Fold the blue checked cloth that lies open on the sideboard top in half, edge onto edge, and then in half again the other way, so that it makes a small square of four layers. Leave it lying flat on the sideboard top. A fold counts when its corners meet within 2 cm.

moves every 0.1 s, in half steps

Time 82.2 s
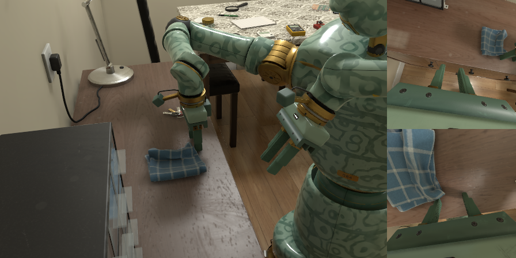C532 R493644461503600504476497597051e484590530 L530616402443582492487500599031e622560369

R501502512
R499502512
R499502512
R499502514
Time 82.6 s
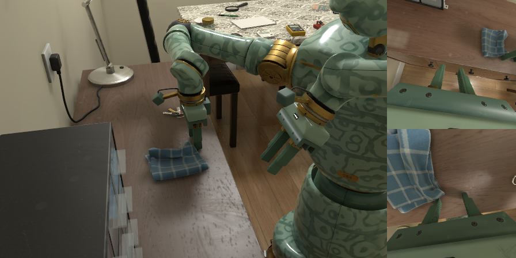C532 R493644463503600504476497597051e484593533 L530616402443582492487500599031e622560369

R497502514
R497502512
R499502512
R499502512
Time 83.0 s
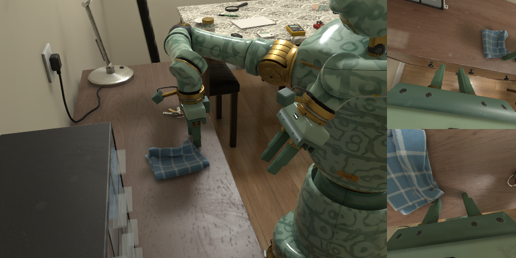C532 R493644465503600504476497597051e485596535 L530616402443582492487500599031e622560369

R499502510
R499502508
hold
hold
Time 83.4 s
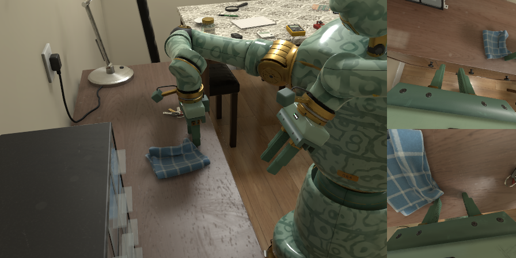C532 R492644466503600504476497597051e485598536 L530616402443582492487500599031e622560369

hold
L468510530516502497493
L436522560530504494486
L421530573536504492500
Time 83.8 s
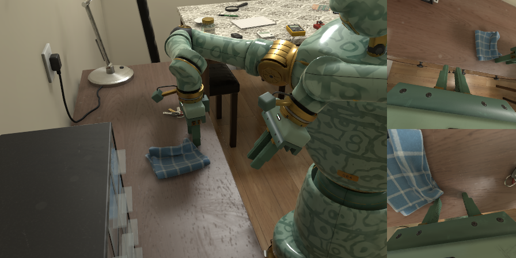C532 R492644466503600504476497597051e486598536 L522619410446584505489487598017e615564370

L423530573536504494493
L423528573536504494500
L423528573538504493497
L423528575538504493500
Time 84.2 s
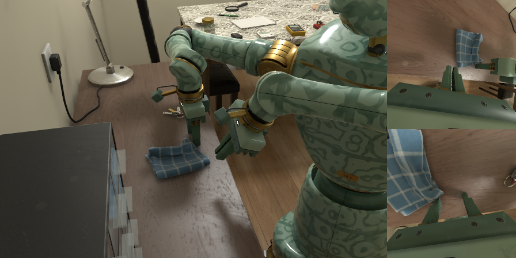C532 R492644466503600504476497597051e485598536 L505625426452583529490462592004e598578376

L425528573536502496495
L436536562530502496500
L451544549522502499500
L468550530
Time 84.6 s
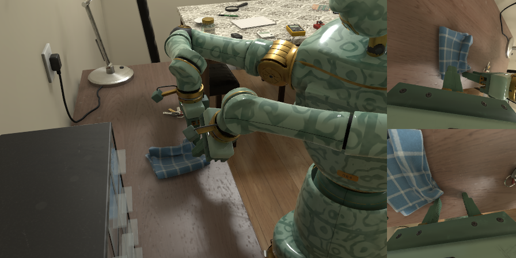C532 R492644466503600504476497597051e485598536 L493634438455577546489445583000e586592386

L485548517504500502500
L494530506
L498510502500500500500
L500500500
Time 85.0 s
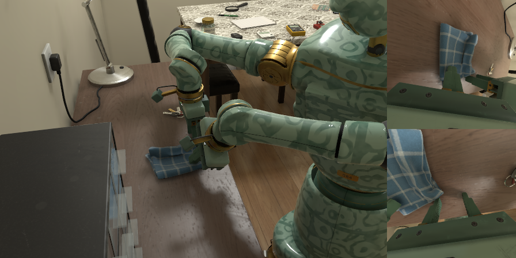C532 R492644466503600504476497597051e486598536 L491639439455577546490444582000e584597389

hold
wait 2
L500502502
L500508502
L500512502
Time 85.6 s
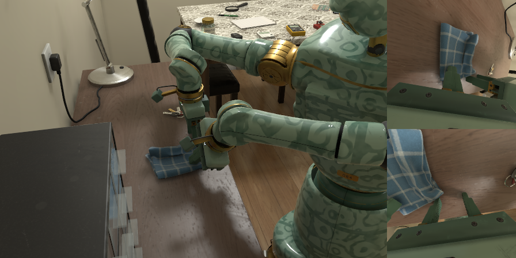C532 R492644466503600504476497597051e485598536 L491640439455577546489444582000e584598389

L500510500
L502508500
hold
hold
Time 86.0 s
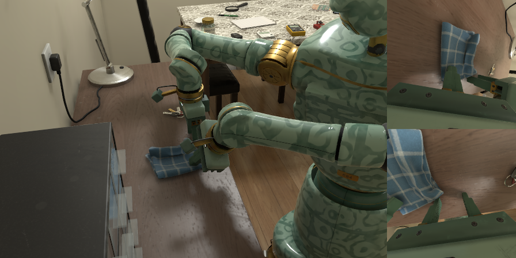C532 R492644466503600504476497597051e485598536 L491641439455576546490444582000e584598388

hold
hold
L500506500
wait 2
R500502504
R498502506
R499502510
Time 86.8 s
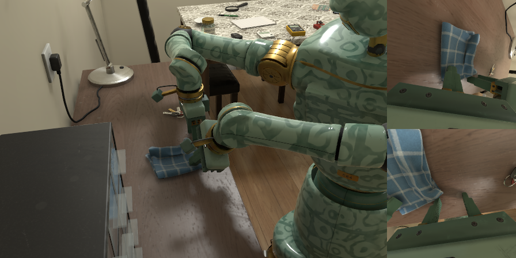C532 R492644467503600504476497597051e486599536 L491641439455576546490444582000e584598388

R497502510 L500504500
R497502510
R497502510
R499502512
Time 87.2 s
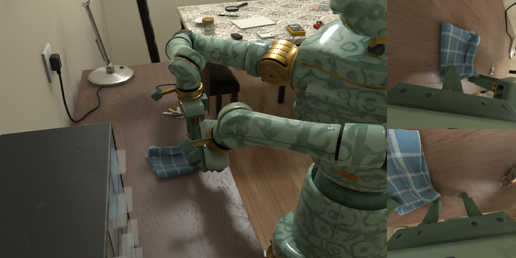C532 R492644469503600504476497597051e486603537 L491641439455576546490444582000e584598388

R499500512
R499502510
R497502510
hold
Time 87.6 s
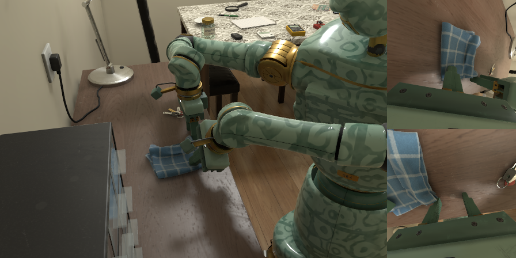C532 R491644470503600504476497597051e487606539 L491641439455576546490444582000e584598388

R498502504
hold
L500506500
R500502502
R502494502
R502478502500498502500
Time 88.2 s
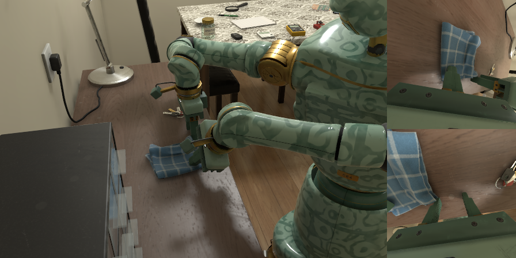C532 R491643471503600504476496597051e487607539 L491641439455576546490444582000e584598388

R502456502
R502434500 L502504500
R500438500
R500466500
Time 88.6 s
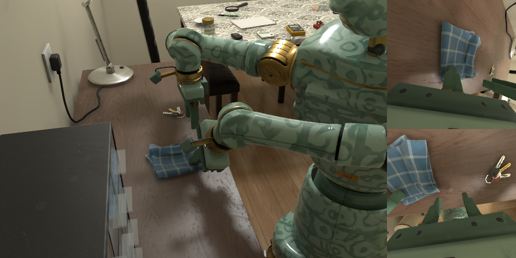C532 R492632471502600504475496597051e486601538 L491641439455576546490444582000e584598388

hold
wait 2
L500506500
hold
R500502500
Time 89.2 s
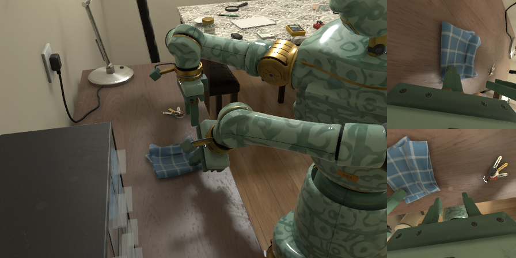C532 R492631471502600504475496597051e486600537 L491641439455576546490444582000e584598388

L500504500
hold
hold
R490498497 L502488498
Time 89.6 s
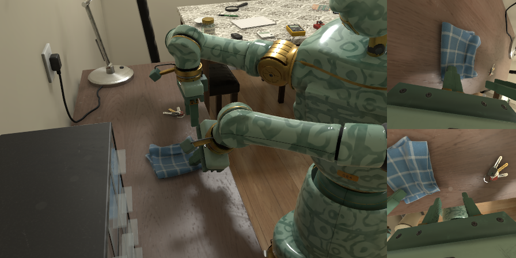C532 R491631471502600504475496597051e486600537 L491641439455576546490444582000e584598388

R479496491500500500497 L503470492498498500500
R470494476500502500500 L508462473498494498500
R465494458498506502500 L515464455500490496500
R462498442496508502500 L520472439500484496500
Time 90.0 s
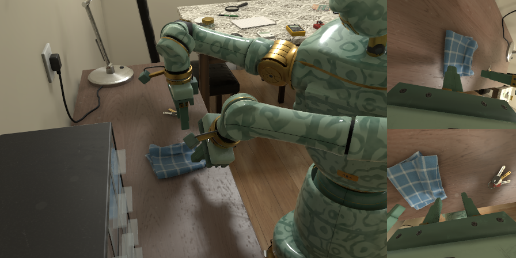C532 R484630465502600504478496598048e485593534 L493633432454577543484445582000e586593385

R464500436494506502497 L522482432500482496500
R468506440494506504500 L522486432500484496500
R476512447494506504500e490478463 L520488437500488496500
R488524463 L518492445
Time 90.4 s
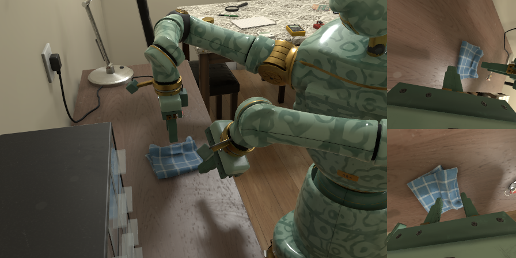C532 R478632452500600501482499598045e483583525 L498631417451579538474446580000e593590377

R499532478 L515494455
R503522490 L508498475
L503498492500498500500
hold
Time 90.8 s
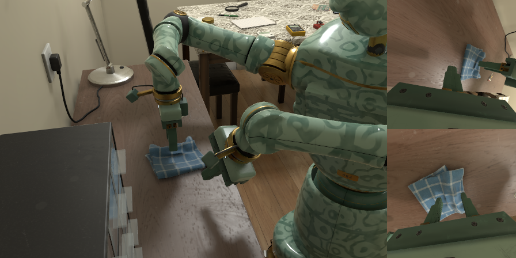C532 R478636450500600501482499598045e482583522 L499630413451579537473446580000e596590374

hold
R500512500
R500526500498500500500
R500528502
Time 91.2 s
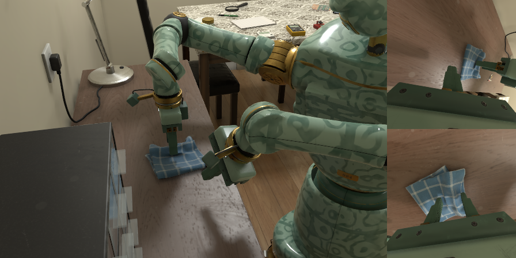C532 R478640450500600500482500598045e482584523 L499630413451579537473446580000e596590374

R502518502
R502510500
R502506500500500500491
R502502496
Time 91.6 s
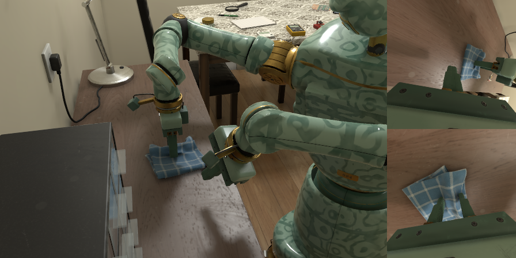C532 R478642450500600500482500598036e482585523 L499630413451579537473446580000e596590374

R504498494500500500491
R503498490
R503498490500500500490
R501498490
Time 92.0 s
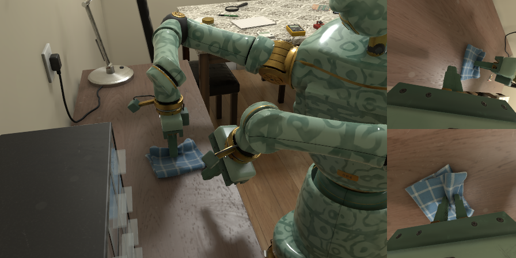C532 R479642448500600500482500598016e481584521 L499630413451579537473446580000e596590374

R501498492500500500493
R503500492
R503500492498500500495
R503498490
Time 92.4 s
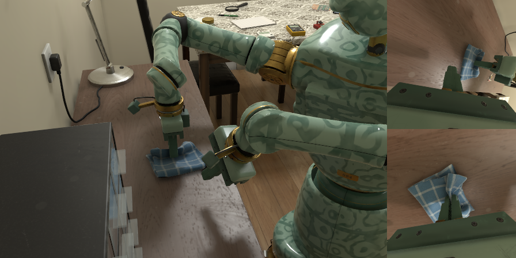C532 R479642446500600499482501598004e481583519 L499630413451579537473446580000e596590374

R503498492
R502500494
hold
hold
hold
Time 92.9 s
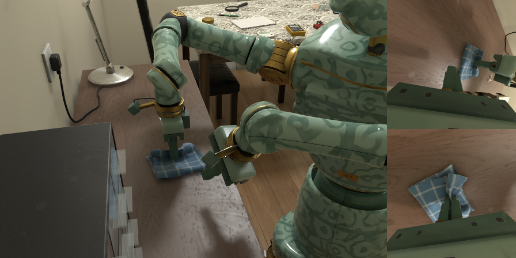C532 R479642445500600499482501598004e481582517 L499630413451579537473446580000e596590374

R502490500
R502480498502500500500
R499476492502496500500
R497478486500490500500e499492484
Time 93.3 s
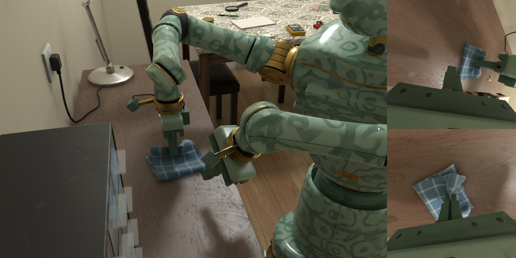C532 R479639444500600500481500598004e481580516 L499630413451579537473446580000e596590374

R499482480500488500500e499490480
R498486476500486500500e498488474
R498490474500486500500e498490474
R500496476500488500500
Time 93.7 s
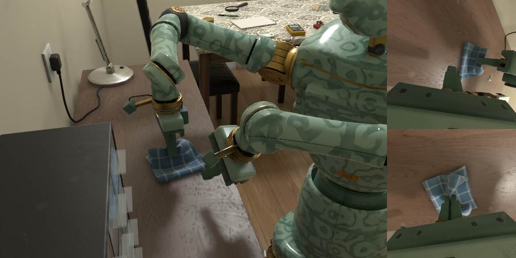C532 R479636438500600501470500595004e481578511 L499630413451579537473446580000e596590374

R501500484
hold
hold
R500498502
